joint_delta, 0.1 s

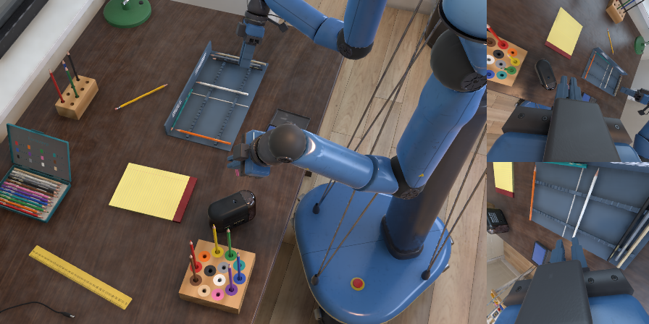R joints 51 -3 102 34 -105 -41, 368 -379 117, 34 43 -83, 3 -89 -45, 17. L joints -4 -1 130 24 -98 7, 473 97 282, 42 -44 -79, -21 -90 38, 6. Torso joints 739. Base. Camera 564 850 1357, -8 -57 -82, -98 18 -2

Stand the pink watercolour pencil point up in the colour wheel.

R583506465467521531500 L512488487364520510494 B500500500
